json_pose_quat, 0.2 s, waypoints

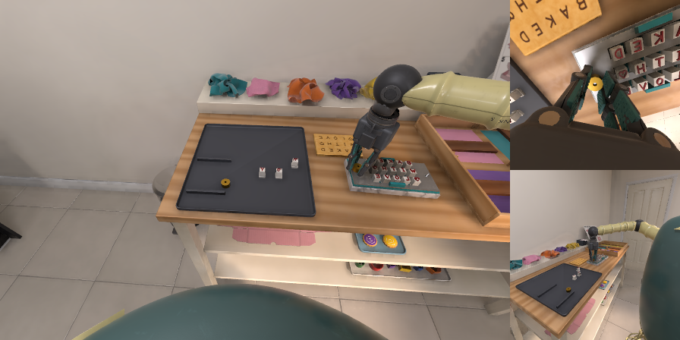R 653 -78 896, 0 0 -100, -38 -92 0, 21. Camera 124 29 1351, 63 26 -73, 37 -93 0
{"arm": {"position": [0.653, -0.078, 0.896], "rotation": [0.000, -0.981, 0.195, 0.000], "gripper": 0.021}}

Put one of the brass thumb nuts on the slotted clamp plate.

{"arm": {"position": [0.653, -0.077, 0.896], "rotation": [0.000, -0.914, 0.405, 0.000], "gripper": 0.010}}
